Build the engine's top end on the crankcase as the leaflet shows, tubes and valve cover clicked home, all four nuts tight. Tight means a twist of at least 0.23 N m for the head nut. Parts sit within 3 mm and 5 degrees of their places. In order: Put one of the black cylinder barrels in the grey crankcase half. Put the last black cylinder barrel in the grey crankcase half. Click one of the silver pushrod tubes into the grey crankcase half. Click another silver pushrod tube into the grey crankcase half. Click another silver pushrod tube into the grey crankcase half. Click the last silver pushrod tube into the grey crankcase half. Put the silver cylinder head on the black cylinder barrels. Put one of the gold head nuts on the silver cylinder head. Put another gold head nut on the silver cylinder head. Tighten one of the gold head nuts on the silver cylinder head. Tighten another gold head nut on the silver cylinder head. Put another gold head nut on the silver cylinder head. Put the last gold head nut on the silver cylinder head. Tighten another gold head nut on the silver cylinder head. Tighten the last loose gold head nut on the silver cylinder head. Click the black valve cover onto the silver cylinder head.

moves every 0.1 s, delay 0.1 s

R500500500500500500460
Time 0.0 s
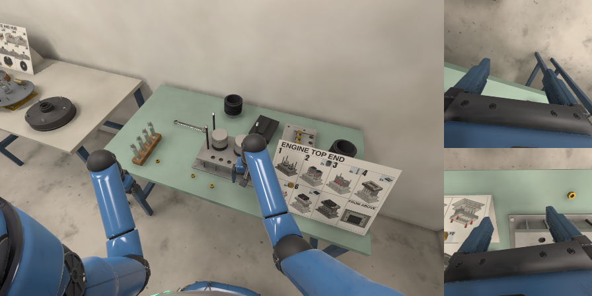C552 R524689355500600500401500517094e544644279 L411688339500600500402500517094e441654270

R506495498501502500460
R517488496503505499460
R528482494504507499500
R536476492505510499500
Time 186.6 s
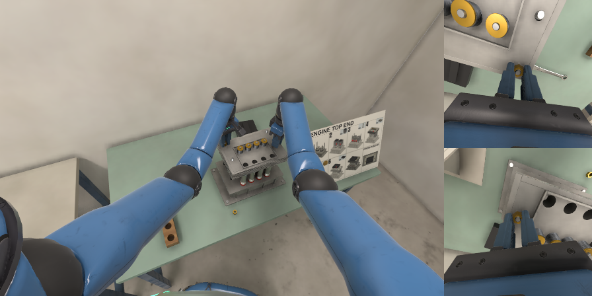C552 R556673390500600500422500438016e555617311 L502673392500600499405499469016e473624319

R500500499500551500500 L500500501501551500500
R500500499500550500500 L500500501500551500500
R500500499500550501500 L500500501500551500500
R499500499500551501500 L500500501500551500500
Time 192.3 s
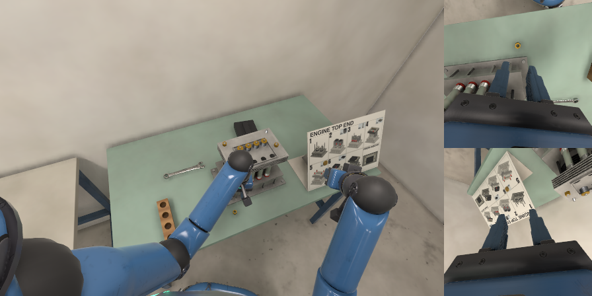C552 R586643336520574564405500530040e557656245 L513695340500600500400500495032e466651278

L500535500
L500536500
L500532500
L500525500
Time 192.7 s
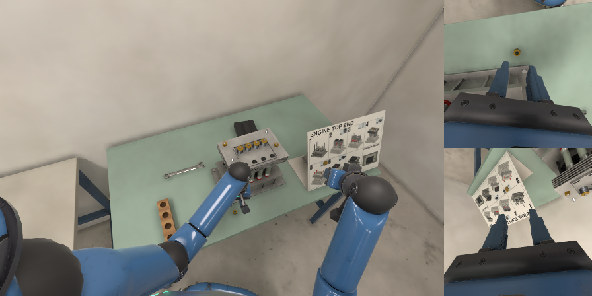C552 R587643336520574564405500530040e558656245 L513711340499600499400499495032e466651277

L500519500
L500515500
L500510500
L500504500
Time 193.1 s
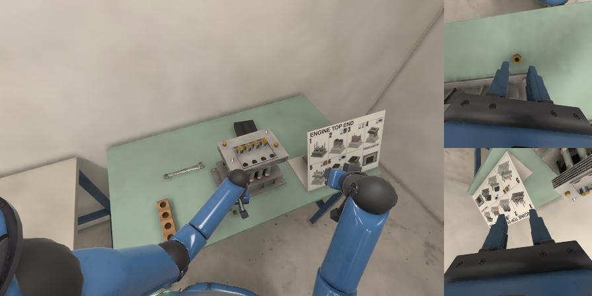C552 R587643336520574564405500530040e557656245 L513719341499600499400499495032e466651278

L500501500
hold
hold
L501508500500498499500
L501517499501496499500
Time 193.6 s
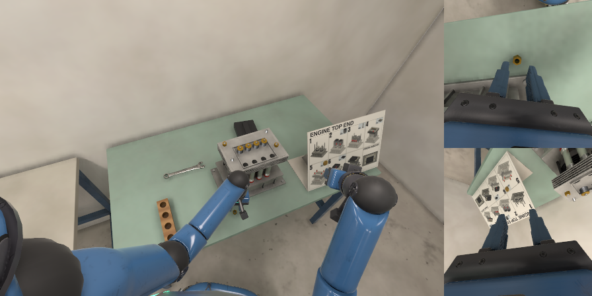C552 R587643336520574564405500530040e557656245 L513720341499600499400499495032e466651278

L501520499501497500500
L501518499500498500500
L501514500
L500510500
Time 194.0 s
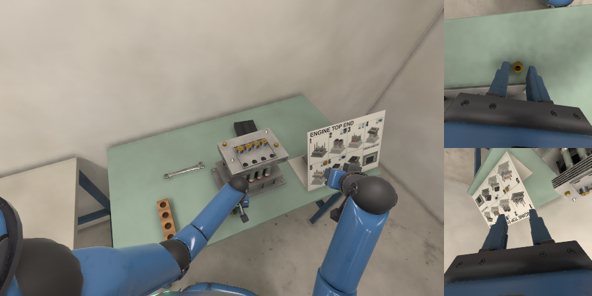C552 R587643336520574564405500530040e557656245 L514729340500600500401500490032e467651279

hold
hold
L500500500500500500468
hold
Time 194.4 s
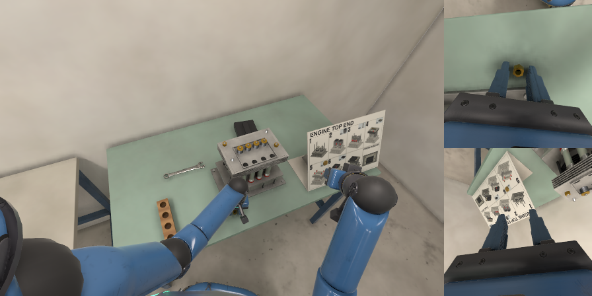C552 R586643336520574564405500530040e557656245 L514730340500600500401500490032e467650279

hold
hold
hold
hold
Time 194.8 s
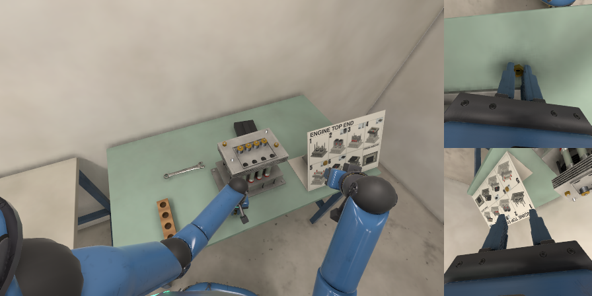C552 R587643336520574564405500530040e557656245 L514731340500600500401500490016e467650279

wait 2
L500495499
L500489499
L500485500
L500482500
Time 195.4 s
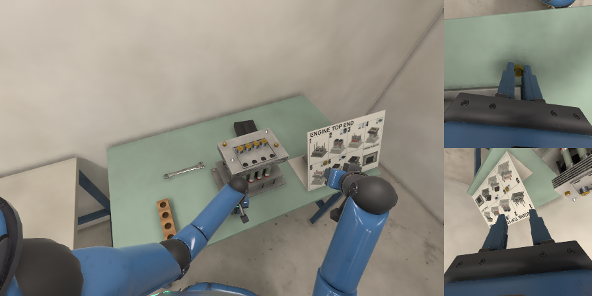C552 R587643336520574564405500530040e557656245 L514727340500600500401500490016e466651278

L499482500
L499486500
L500492500
hold
